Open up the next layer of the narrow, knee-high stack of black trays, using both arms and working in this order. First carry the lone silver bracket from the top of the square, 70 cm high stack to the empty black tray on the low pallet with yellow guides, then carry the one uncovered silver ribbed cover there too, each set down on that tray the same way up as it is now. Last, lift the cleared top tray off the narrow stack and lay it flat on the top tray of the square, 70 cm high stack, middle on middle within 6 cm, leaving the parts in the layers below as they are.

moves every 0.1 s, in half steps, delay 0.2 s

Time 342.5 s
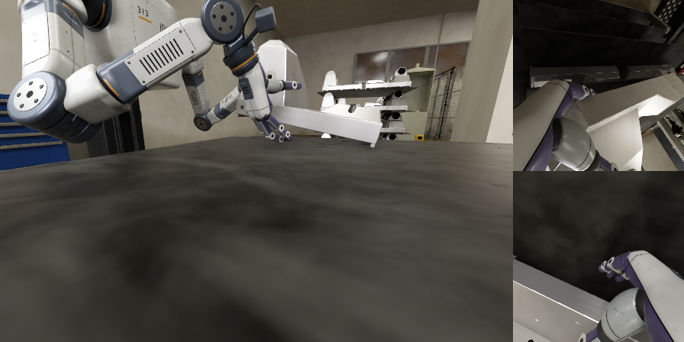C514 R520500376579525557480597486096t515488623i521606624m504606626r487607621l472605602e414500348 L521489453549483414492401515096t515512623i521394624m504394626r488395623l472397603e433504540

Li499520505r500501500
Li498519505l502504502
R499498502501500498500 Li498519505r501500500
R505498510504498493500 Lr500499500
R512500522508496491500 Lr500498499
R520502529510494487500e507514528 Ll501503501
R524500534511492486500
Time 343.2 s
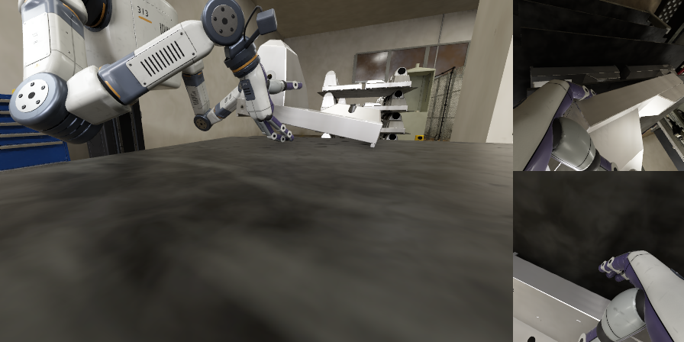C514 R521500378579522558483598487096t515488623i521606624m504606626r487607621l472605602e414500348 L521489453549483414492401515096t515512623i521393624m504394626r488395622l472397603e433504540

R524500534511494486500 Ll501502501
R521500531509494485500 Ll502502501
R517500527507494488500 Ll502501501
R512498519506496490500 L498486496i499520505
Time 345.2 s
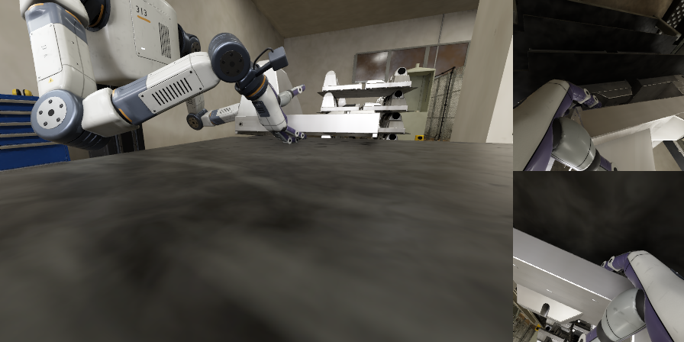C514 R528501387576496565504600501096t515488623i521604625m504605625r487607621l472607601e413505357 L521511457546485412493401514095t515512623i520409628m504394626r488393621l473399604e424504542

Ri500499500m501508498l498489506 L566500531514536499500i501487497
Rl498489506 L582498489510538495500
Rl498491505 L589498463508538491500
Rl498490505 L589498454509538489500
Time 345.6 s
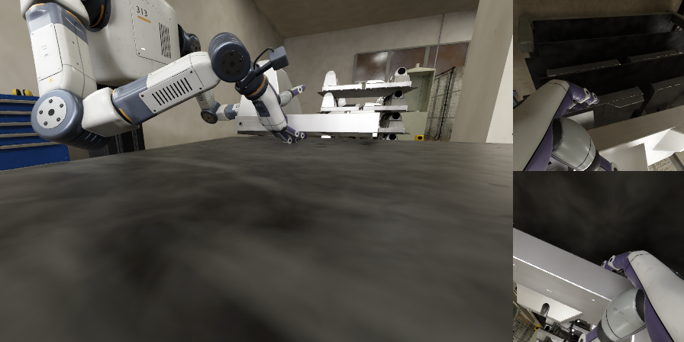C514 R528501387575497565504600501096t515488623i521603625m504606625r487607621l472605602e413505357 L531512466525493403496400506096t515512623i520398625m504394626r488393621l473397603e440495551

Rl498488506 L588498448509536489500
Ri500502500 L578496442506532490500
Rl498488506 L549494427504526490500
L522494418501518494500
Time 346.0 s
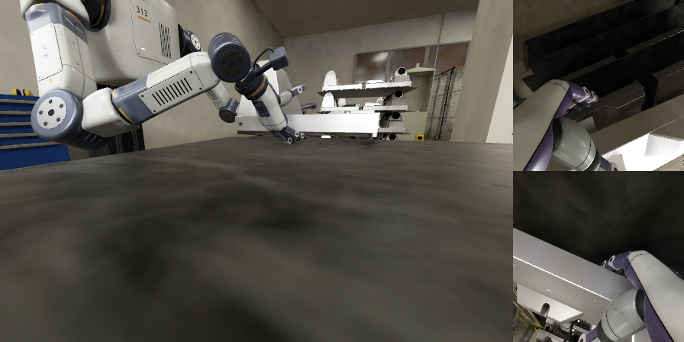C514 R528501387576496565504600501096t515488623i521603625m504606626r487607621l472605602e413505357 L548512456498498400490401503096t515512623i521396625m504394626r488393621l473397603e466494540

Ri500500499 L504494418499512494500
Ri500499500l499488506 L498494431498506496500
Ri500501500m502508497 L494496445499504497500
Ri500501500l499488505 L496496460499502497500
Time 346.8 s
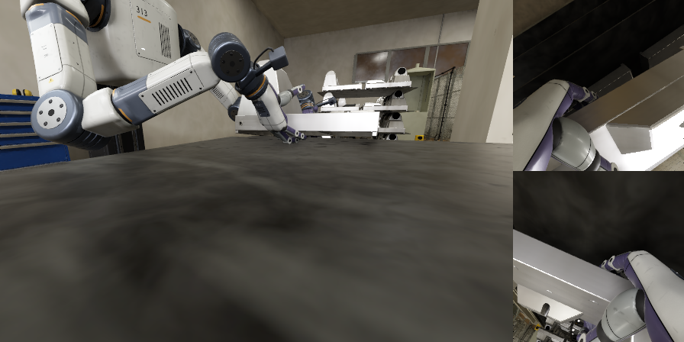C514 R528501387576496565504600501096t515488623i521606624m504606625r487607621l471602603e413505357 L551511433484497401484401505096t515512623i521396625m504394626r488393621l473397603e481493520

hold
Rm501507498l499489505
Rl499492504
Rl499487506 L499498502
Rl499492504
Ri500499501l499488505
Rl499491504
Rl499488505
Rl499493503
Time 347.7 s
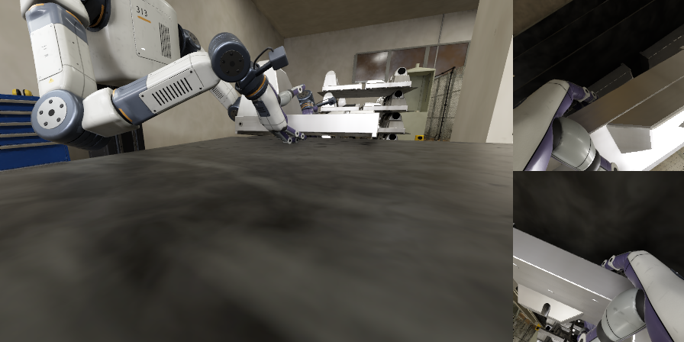C514 R528501387576496565504600501096t515488623i521607624m504607625r487607621l471603602e413505357 L551511433484497401484401505096t515512623i521396625m504394626r488393621l473397603e481494520

Rt500505501m500497499r500494500l500480508 L500496500
R504492505503500499500m500495500l501483506 L502488501499502502500
R503490507t500506501m500495500r500494500l501484506 L503480502500504504500
R505488508502500497500t500507500m500495500r500494500l501490503 L505476503499506506500
R504484509502498497500t500506500i500502499m500495500r500494500 L502472504497506505500
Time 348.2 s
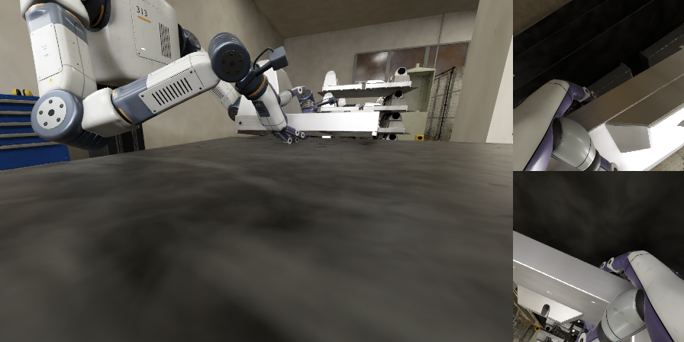C514 R528501387576496565504600501096t515492624i521604625m504602625r487602621l471596606e413505357 L551510433483497401485401506096t515512623i521396625m504394626r488393621l473397603e481493520

R504482509503498495500t500505500m500496500r500494500 L501466503493504503500i501500500l499498499
R503478511505498496500t500506500m500495499r500494500 L500458500494502501500i501503501
R502476513504498493500t500506500m500496499r500494500 L498452499494502501500
R499470513t500506500m500495500r500494500 L498448496494502501500i501510504
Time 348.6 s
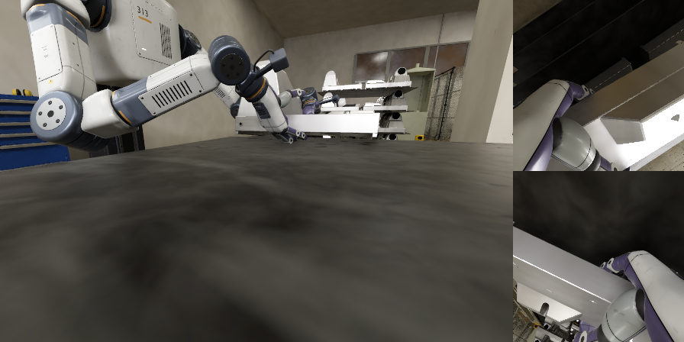C514 R528501388574495567507600500085t515499624i521605624m504594626r487595621l472596606e412506357 L552507434480494402489401508096t515512623i520389622m504394626r488393621l472394601e483492520

R498460511505500496500t500506500m500495500r500494500 L495444492494500501500i501514506l499504503
R498450511508500495500t500506500m500495500r500494500 L492442490494500501500i501518507l499505503
R500440512t500505500m500495500r500495500 L490438489494500501500i501520508l499506504
R499436513506500494500t500505500m500501500r500500501e522494506 L491434488493500503500i501523509l498506504
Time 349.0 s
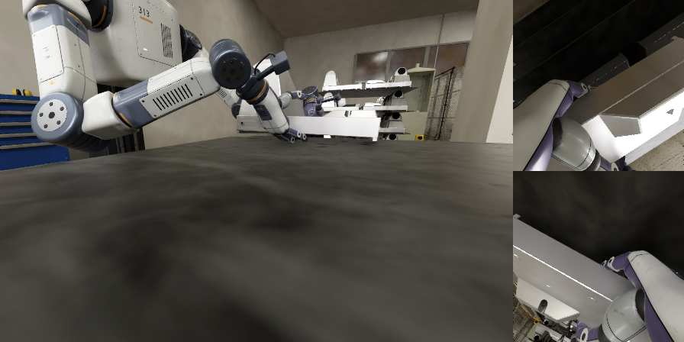C514 R528501389573493568509600501077t515506624i521609623m504587625r487588621l472597605e411506357 L553503435479491403492401511096t515512623i521383619m504394626r488393621l472390599e484491520

R499432513t500504500m500501500r500501500 L491432488i501526510l498507504
R499434513506500494500t500504500r500501500 L490432487496502500500i500530510l498507505
R499432516t500503500 L488432485i500531510l498506504
R499434516507500497500t500503500 L488434485495500497500i499532509l498505503
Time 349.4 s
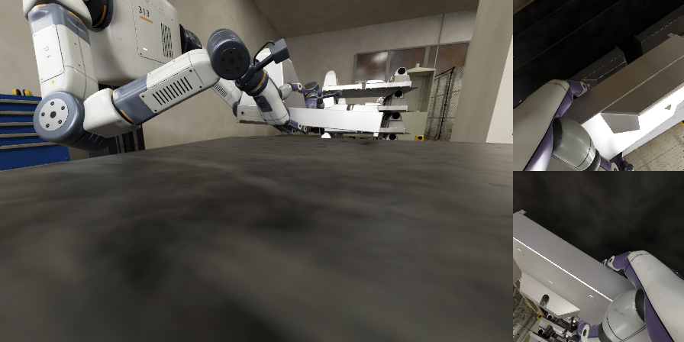C514 R528495388573490568511599502072t515512624i522611622m504587625r487587622l473595606e412505358 L554497435480488403495401514096t515512623i521382619m504394626r488393621l472392600e485490520

R499436516t500503500 L485436486494500499500i499530508l499507504
R499444516 L485444486i499528506l499506503
Rt500501500i499496502m500499500r500504500l500495503 Li498526505l499506503
Rt500511499i499491503m500496500 L486464484i498522504l500506503
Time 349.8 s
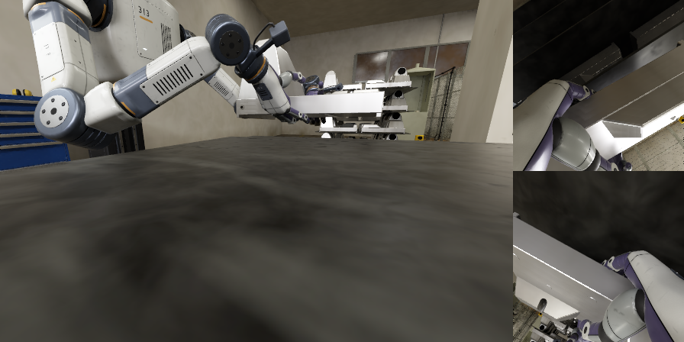C514 R528489388572489568512599503067t515515624i522608623m504587625r487587621l473597605e414504356 L554491435480487403496401514096t515512623i522394624m504394626r488393621l471397603e487488520

Rt501524495i499484504m500492499 Li498516503
Rm500493499r500501500l499499501 Li498515503
Rt501511497i499484504m500495499r500499500 Li498517504l499501501
Rr500498500l499499500 L485466486497500498500l499500500
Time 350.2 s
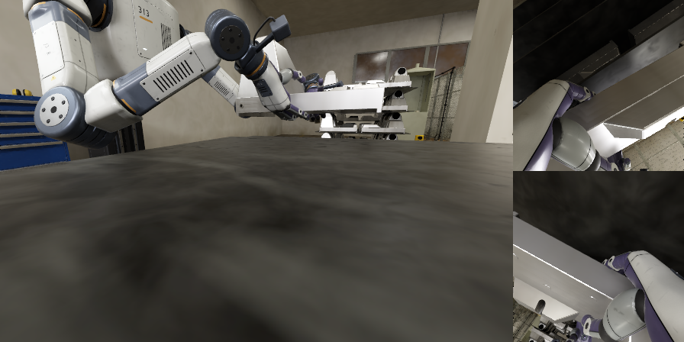C514 R528488388572489568512599503055t516525623i522608623m504584625r487590621l473604602e415504356 L554489435479486403496401515096t515512623i522398626m504394626r488393621l472399604e487488520

Rt500499501i499487504l499497502 Li498516503l499500500
Rt500505499i499486504m500493500r500496500
R501464514t501509497i499482501m500489499r500496500l499494504 L485468486i498514503l500505503
Ri499482501r500496500 Li499510502l500506503
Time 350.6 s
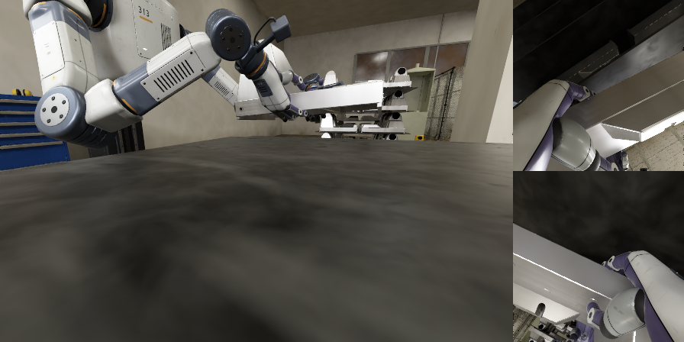C514 R528488389572489568512599504039t516537620i521601626m504581624r488589621l473609599e415504356 L554489435479486403495401515096t515512623i521399626m504394626r488393621l471394601e487488520

Rt501507498i499484500m500492499r500496500 Li499507502l500511506
Rt502510497i500489500m500491499 Li499505501l500512508
Rt502512496i500489500m500490499r500496500 Li500502501l499514508
Rt502513495r500496500 Li500502500l498512507
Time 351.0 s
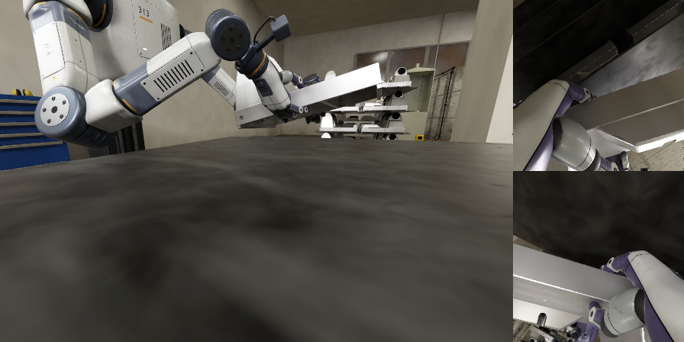C514 R528487389572488569513599503028t515539620i521588626m504576624r488587621l474612597e415504356 L553489435478486403494401516096t515512623i520404627m504394626r488393621l472388597e487488520

Rt502513494i500488499m500490498r500495500 Li500503501l498514508
Rt502514494i500488500m500489498 Li500505501l498513507
R500466512506504501500t503515493i499488500 L487468487501498506500l498514508
R503468511509504505500t503516493i499488500r500495500 L490468487504498509500i500504501l498516508
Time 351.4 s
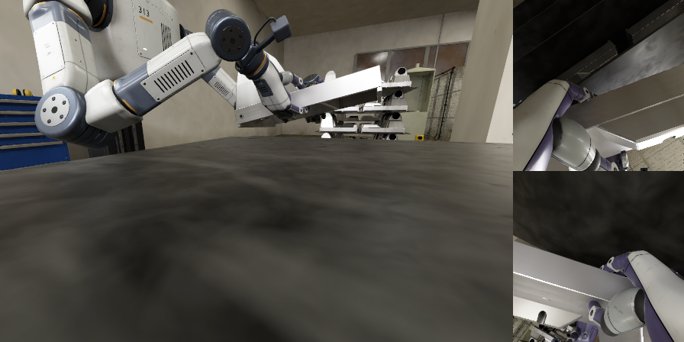C514 R528488389572488569513599503026t515540620i521587626m504576625r488586621l473612597e415504356 L554489435479486403494401516096t515512623i520397625m504394626r488393621l472392599e487488520

R505468510511504509500t503517492m501489498 L491468485506500513500i500504501l498515508
R505468510513504510500t503518492i500486500 L493468484507500516500i500503501l498516508
R505468510513504513500r500495500 L493470484508498517500i500502501l498510505
R505468510512504515500 L492472483508498517500i501502501l498511505
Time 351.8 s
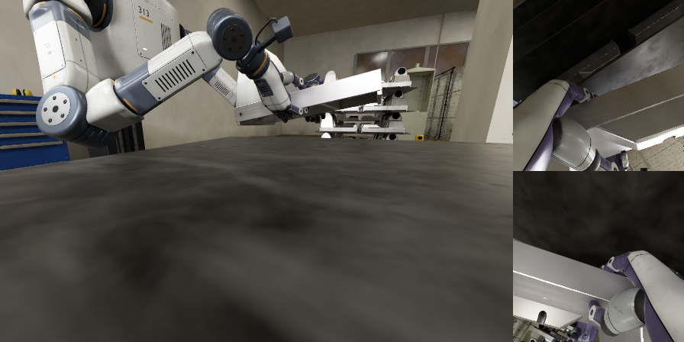C514 R529488388572489568510599506025t516541620i521587626m504575624r488585621l473611597e416503356 L554489435479487403497401514096t515512623i520397625m504394626r488393621l471394601e488487519

R505466510512502512500 L491472485508498517500i501503501l498515507
R505468510511502509500r500495500 L492470486507498516500l498514507
R504468509509504505500r500495500 L491468488504498512500i500509503
Rr500495500 Li499511504l497509504
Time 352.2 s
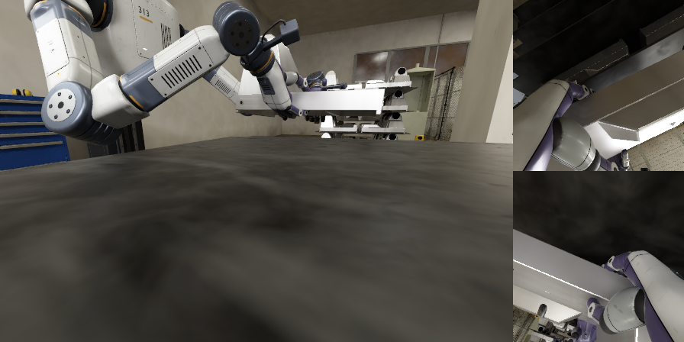C514 R530489388573493567499599511024t519543620i521589625m504575624r488582621l473608600e419502355 L555490434480490403506401509096t515512623i521390622m504394626r488393621l472396602e490485518

R497464512r500496500l499497502 Li499514505l497509504
R496464514502500497500r500496500 Li499517506l496507502
Rt499511494r500498500l500498501 Li499520507l497506502
Rr500502501l500498501 Li498523508
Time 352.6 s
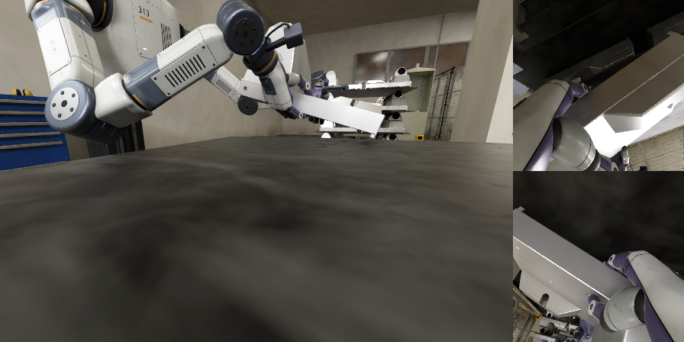C514 R531489388575494566495599514023t520547619i522595625m504575624r488577621l472604603e420501355 L555490433480491402512401507096t515512623i522384620m504394626r488393621l470404606e491484517

R495464511500500493500 L489466491498498496500i498525508l500503501
R495462511497500489500l500501500 L488464493497500493500i498526508l501503501
R494460513497498486500r500499500 L488462493495500490500i498529509
R492458514497498486500 L487460494494500487500i497529508l502503501
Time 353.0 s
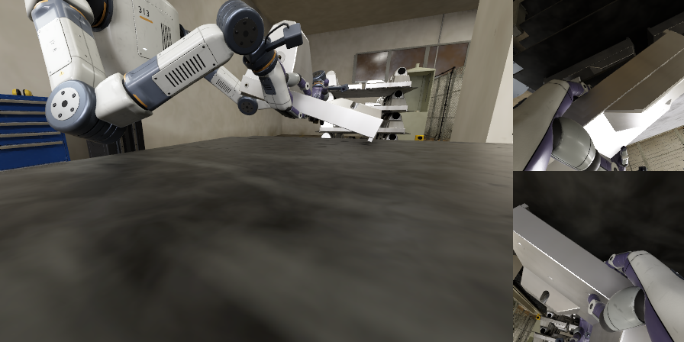C514 R531489388575494566495599514023t520547618i522595624m504574624r488578622l472601604e420501355 L555490433481491402512401507096t515512623i522384620m504394626r488393621l469407607e491484517

R492458514495498485500l500498501e505502508 L485460493494500487500i497528508l501505502
R492458514495498485500r500501500l500498501 L485460493494500487500l501504502
R492460514495500485500 L485462493491500488500l502504501
R493460515495500485500l500497501 L487462494493500489500i498523506
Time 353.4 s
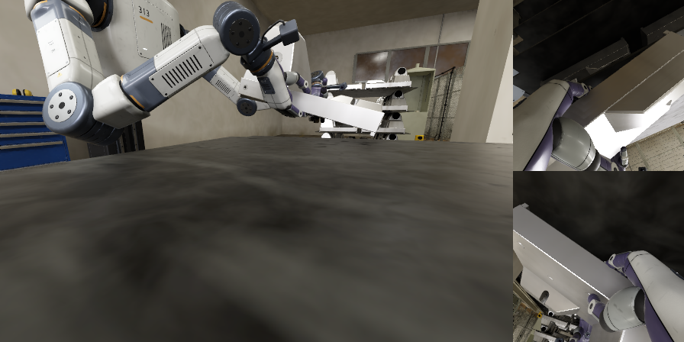C514 R530488388574492566501599511023t520547618i522595624m504574624r488577622l472601604e419502356 L554489434481489402506401510096t515512623i522388622m504394626r488393621l470408607e490485518

R493460515496498488500r500499500 L485462493493500489500i498522506l504503500
R494460513497498489500l500497501 L488460493495500490500i498522506l504501500
R495454511l500497502 L486464492i498521506l504500500
Rr500501500 Li498521506l504501500
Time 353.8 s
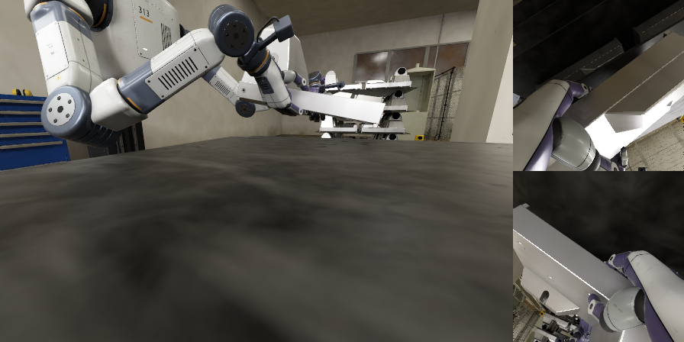C514 R529487389574489567508599507023t520547618i521595625m504574624r488578622l473599605e417503357 L554488434480487403500401513096t515512623i522390622m504394626r488393621l471410608e488487519

R498460511500500496500 Li498520506l505501500
Rl499500500
Rr500499500l500501500 Li497520506
R495464511499500494500r500498499 L488464493498500496500
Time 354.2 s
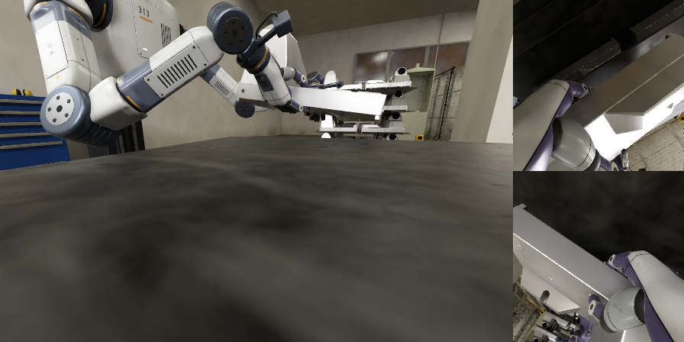C514 R529485389573489567509599507022t519546618i521594625m504573624r488578622l473597606e417503356 L554488434480486403499401514096t515512623i522388622m504394626r488393621l474407607e488487519

R495464511498500492500 L488464493495500492500i496521506l503503501
R493464512497500489500r499500500 L485464493495502490500
R492466514497498486500l500498501 L485464493494502487500l502503501
R492464514495498485500 L485464493494500487500l502503501
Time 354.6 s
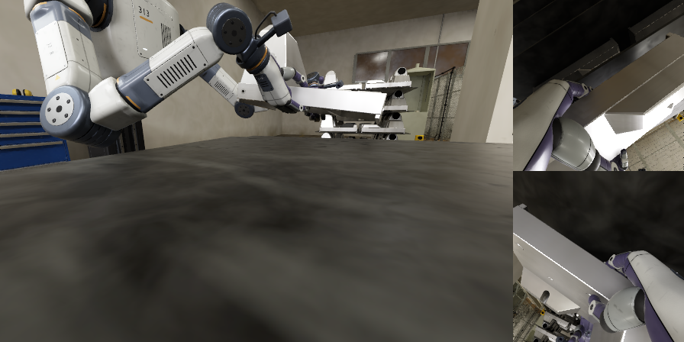C514 R529485389573488567511599505022t519546618i521594625m504573624r488576621l472600605e417503356 L553488434480485403497401515096t515512623i522388622m504394626r488393621l475406606e487488520

R493464512494500487500r500501500 L485464493493500489500
R494464513496500491500 Ll502503501
R495466511r501500500l500498501
Rr500498500l500498501 Li498518505l501505502
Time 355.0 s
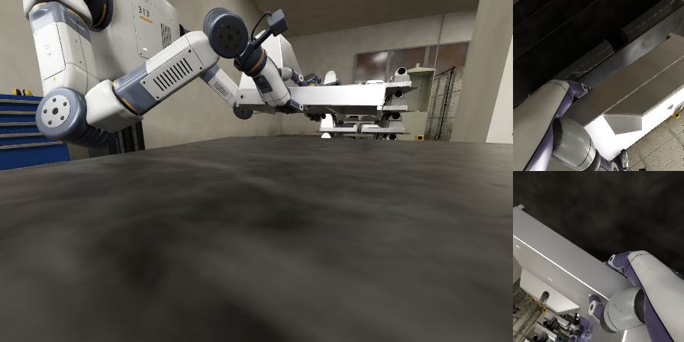C514 R528485390572486568518598502022t519546619i521594625m504573624r487578622l472600605e414504356 L553487435479483404490402519096t515512623i521390622m504394626r488393621l475403605e485489520

L489466491499502497500l501507503
Rl500498501
Rr500501500 L489464491499500497500
Ll502508503
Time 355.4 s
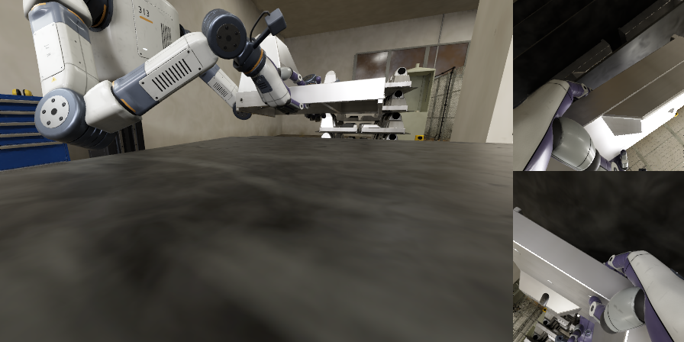C514 R528484390572485568519598501022t518545619i521592625m504573624r487577621l472602604e414504356 L553488435479483404489403520096t515512623i521391623m504394626r488393621l474401604e485489521

hold
Rr500499500 L486466492i499517505
Rr500498500 Ll502508503 B500503500
Ll502508503 B500507500
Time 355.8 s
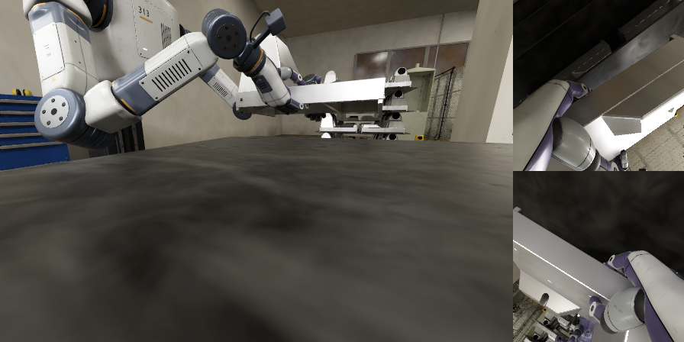C514 R528484390572485568519598501022t518545619i521593625m504573624r487578621l472602604e414504356 L553487435479483404489403520096t515512623i520392623m504394626r488393621l473402605e485490521

Rr501500500 Li500518505l502508503 B500512500
Rr500502500 Ll502508503 B501516500
B502521500
Rr500499500 Li499516504 B501525500
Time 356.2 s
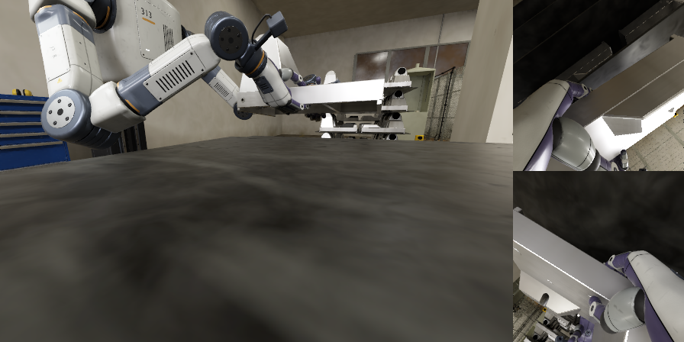C514 R529485393572485568519598501022t518545619i521593625m504573624r488577621l472602604e415504359 L554487438479483404489403520096t515512623i521392623m504394626r488393621l473403605e486490523

Rr500496500 L491466492i499516504l502508503 B501529501
Li499515504 B502532501
Rr500501500 B502536500
Rr500503500 B502540500
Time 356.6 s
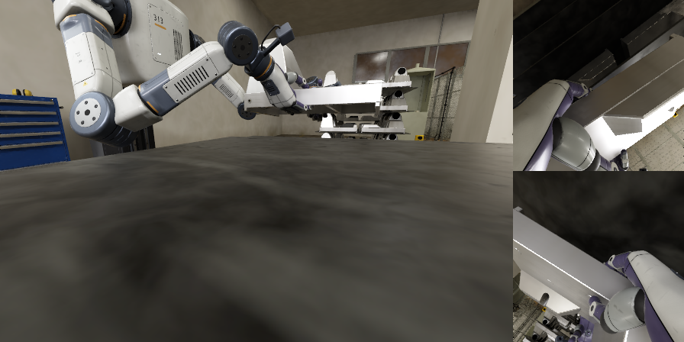C514 R534485403572485568519598501022t518545619i521593625m504573624r488576622l472602604e419504368 L558487449479483404489403520096t515512623i521394623m504394626r488393621l473403606e490490533

B502544500
Rr500499500 B502548501
Rr500496499 Ll503508503 B503552501
B503555500
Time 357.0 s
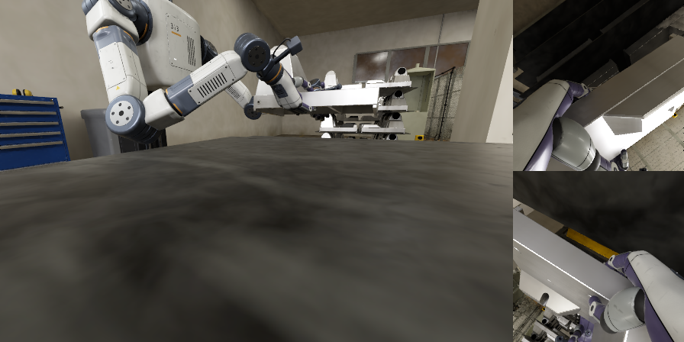C514 R541485420572485568519598501022t518545619i521593625m504573624r488579621l472602604e426504384 L566487465479483404489403520096t515512623i521393623m504394626r488393621l473403606e497490548

Rr500499500 B503557500
Rr500503501 B503559500
Ll502508502 B503561501
Rr500501500l500498501 B504565501
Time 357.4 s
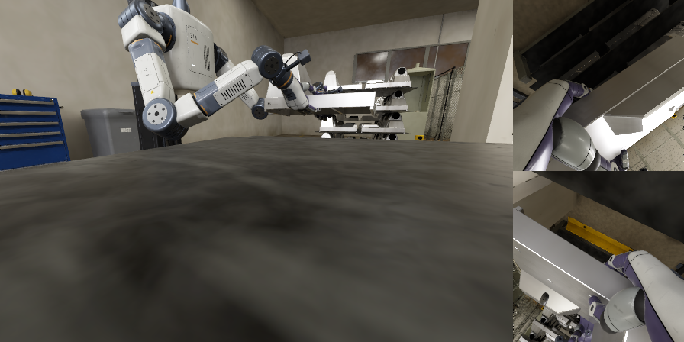C514 R551485442572485568519598501022t518545619i521593625m504573624r488576621l472601604e436504406 L576487487479483404489403520096t515512623i521393623m504394626r488393621l474403606e506490570

Rr500498500 Ll501506502 B504568501
Rr500497499 B504570500
Rr500498500 B504570500
Rr500501500 B504571501
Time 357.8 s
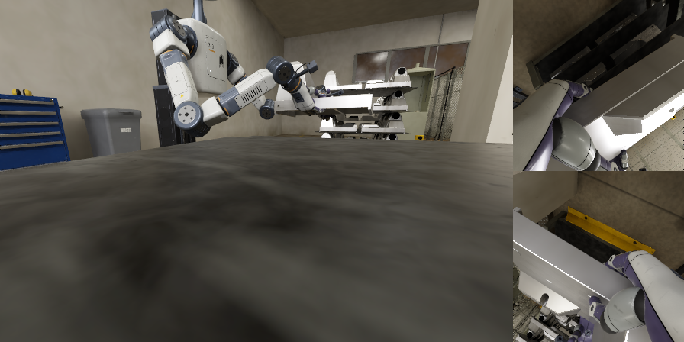C514 R563485469571485568519598501022t518545619i521592625m504573624r488577622l472602604e447504431 L587487514479483404489403520096t515512623i521393623m504394626r488393621l474404605e517490596

B504573501
B504574501
Rr500498500 Ll501508503 B504575500
B504576500
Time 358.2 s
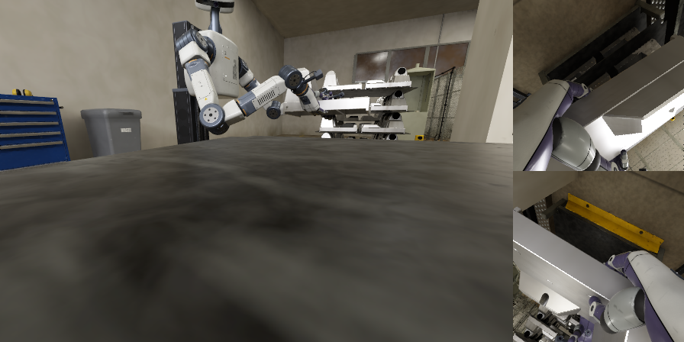C514 R575485498571485569519598501022t518545619i521592625m504573624r488578621l472602604e460504460 L600487543479483404489403520096t515512623i521393623m504394626r488393621l474403605e530490625

B505577501
Rr500501500 B505576501
Rr500502500 B504575501
Ll502508503 B504576500
